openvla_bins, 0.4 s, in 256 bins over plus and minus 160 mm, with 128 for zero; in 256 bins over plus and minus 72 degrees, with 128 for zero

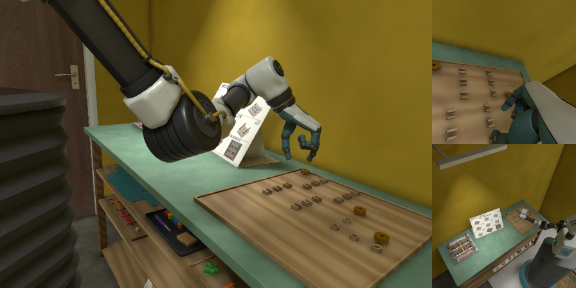R 214 30 727, -5 96 27, 100 6 -6, 22, tips 16 21 124, 15 73 125, 6 43 74, -10 40 66, -22 40 59. Base. Camera 1126, 5 -96 -27

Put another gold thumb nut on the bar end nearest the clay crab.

193 141 103 130 101 121 60 128 128 128 128 128 128 128 128 128 128 128 128 128 128 128 128 128 128
